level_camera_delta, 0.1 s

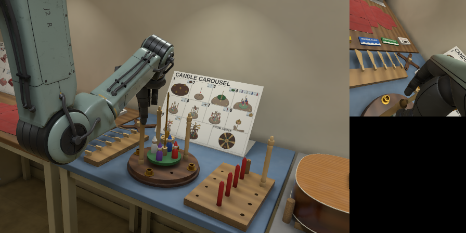R -80 323 897, -1 100 5, -17 -5 98, 18, tips 19 30 149, 20 81 150, 8 53 79, -13 49 72. Base. Camera 527, 2 34 94, 100 -7 0

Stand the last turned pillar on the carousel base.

R503477498500500500501t500499500i499502500m500499504r500499507
